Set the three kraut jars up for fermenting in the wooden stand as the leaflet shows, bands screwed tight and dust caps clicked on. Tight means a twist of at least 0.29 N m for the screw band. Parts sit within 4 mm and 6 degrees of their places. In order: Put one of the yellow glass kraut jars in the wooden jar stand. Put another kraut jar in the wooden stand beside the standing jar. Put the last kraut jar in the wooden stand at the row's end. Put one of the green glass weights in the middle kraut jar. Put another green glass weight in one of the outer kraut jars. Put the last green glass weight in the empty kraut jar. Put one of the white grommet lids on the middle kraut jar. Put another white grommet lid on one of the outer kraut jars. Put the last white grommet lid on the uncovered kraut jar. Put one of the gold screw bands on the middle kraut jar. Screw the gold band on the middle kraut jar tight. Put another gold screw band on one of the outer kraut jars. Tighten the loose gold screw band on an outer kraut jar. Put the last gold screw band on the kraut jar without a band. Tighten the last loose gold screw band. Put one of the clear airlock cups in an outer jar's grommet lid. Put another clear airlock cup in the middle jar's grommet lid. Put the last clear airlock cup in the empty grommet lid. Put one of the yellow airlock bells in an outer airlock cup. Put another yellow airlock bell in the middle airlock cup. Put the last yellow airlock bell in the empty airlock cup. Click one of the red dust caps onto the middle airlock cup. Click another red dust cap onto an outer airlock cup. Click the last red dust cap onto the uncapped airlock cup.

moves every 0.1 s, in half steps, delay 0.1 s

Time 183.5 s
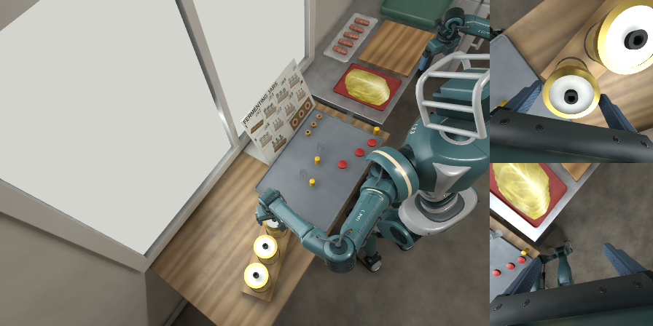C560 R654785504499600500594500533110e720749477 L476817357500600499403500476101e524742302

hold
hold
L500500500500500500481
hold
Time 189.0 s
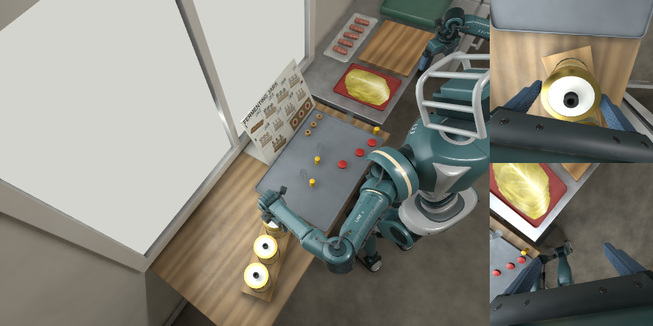C560 R654785504499600500594500533110e720749477 L473820355500600501575500434101e524745301

L500500500500394500500
L500500500500394500500e501500498
L502500501500396500500
L500500500500396500500
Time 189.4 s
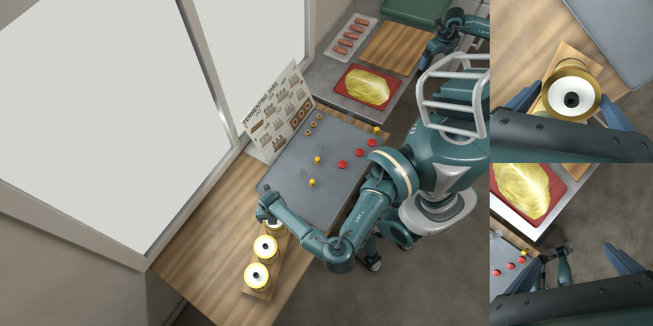C560 R654785504499600500594500533110e720749477 L474820353500600501600500504101e524745301

L500500500500396500500e499498502
L500500500500396500500
L500500500500396500500e500502500
L500500500500394500500
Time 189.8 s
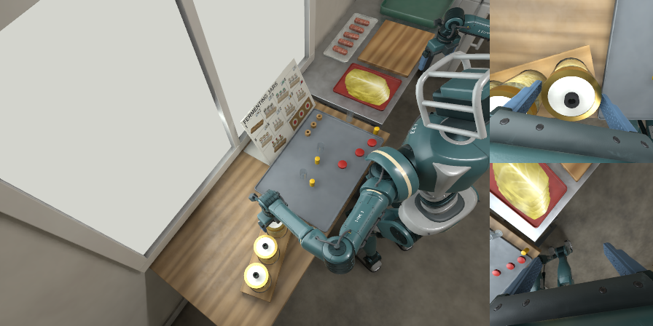C560 R654785504499600500594500533110e721749477 L475820353500600501570500572101e524744301

L500500500500394500500
L500500500499396502500e500498500
L500500500500396500500
L500502500500396500500
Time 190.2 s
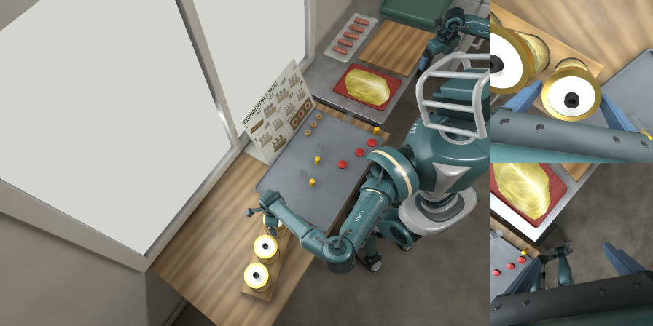C560 R654785504499600500594500533110e721749477 L477820354499600500501500600101e524744301

L500502500500394500500e500500500
L502500501500394500500
L500500500500396500500
L500500500500396500500e499498502
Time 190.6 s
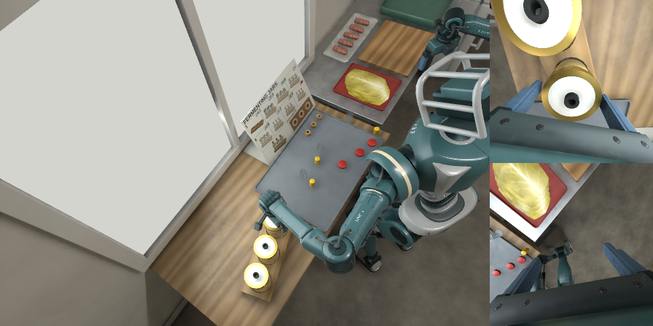C560 R654785503499600500594500533110e721749477 L477820355499600499431500572101e524744302

L500500500500396500500
L500500500500394500500
L500500500500398500500e500500500
L500500500500414500500
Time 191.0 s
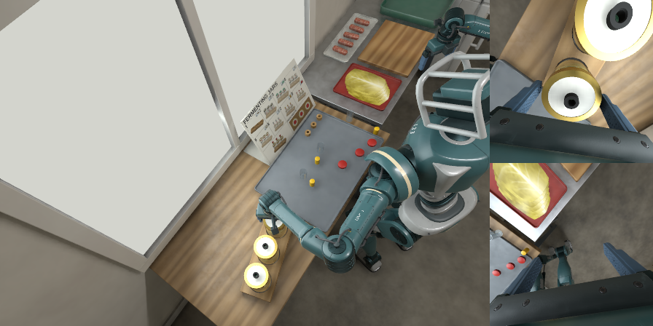C560 R654785504499600500594500533110e720749477 L477820357500600499400500505101e524742302

L500500500500436500500
L500500500500464500500
hold
hold
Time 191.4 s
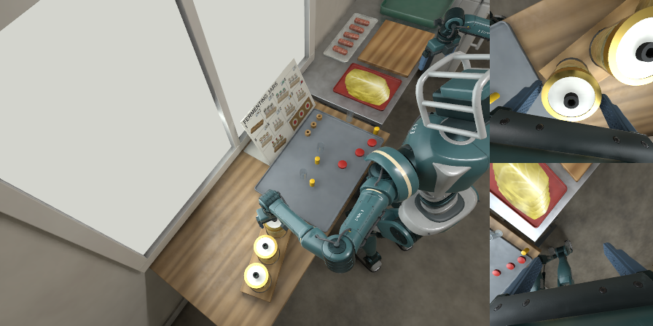C560 R654785504499600500594500533110e720749477 L476820357500600499406500466101e523742302

L500500500500500500481
hold
hold
hold
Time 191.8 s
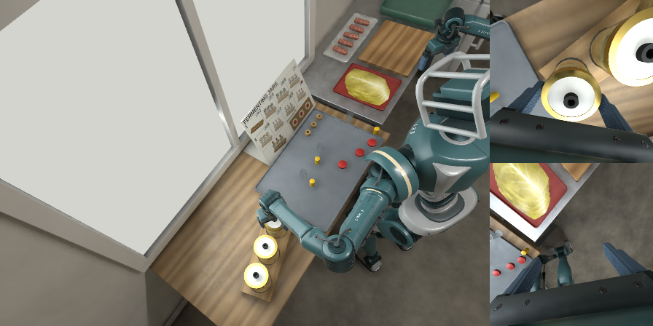C560 R654785504499600500594500533110e720749477 L476820357500600499406500466092e523742302

L500500500500504500500
L500502500500524500500
L500502500500546500500
L500504500500554500500e501506498
